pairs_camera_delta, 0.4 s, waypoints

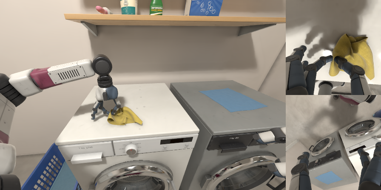R 283 109 136, 5 79 62, -95 -16 28, 126, tips 0 -76 145, 23 103 129, 0 74 147, -23 103 129. L -159 86 533, 0 88 48, 99 -7 12, 1, tips 0 11 144, 23 -77 145, 0 -8 145, -23 -78 145. Camera 1211, 0 -88 -48

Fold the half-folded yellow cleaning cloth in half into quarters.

R: position x=+0 y=+0 z=+0 rotation rx=+0.2 ry=-0.3 rz=-0.1 thumb thumb_x=+0 thumb_y=+0 thumb_z=+0 index index_x=+0 index_y=-1 index_z=+1 middle middle_x=+0 middle_y=+0 middle_z=+0 ring ring_x=+0 ring_y=+0 ring_z=+0 | L: position x=+17 y=-24 z=-11 grip=-1 thumb thumb_x=+0 thumb_y=-7 thumb_z=-3 index index_x=+0 index_y=-1 index_z=-1 middle middle_x=+0 middle_y=+8 middle_z=-4 ring ring_x=+0 ring_y=-1 ring_z=+0
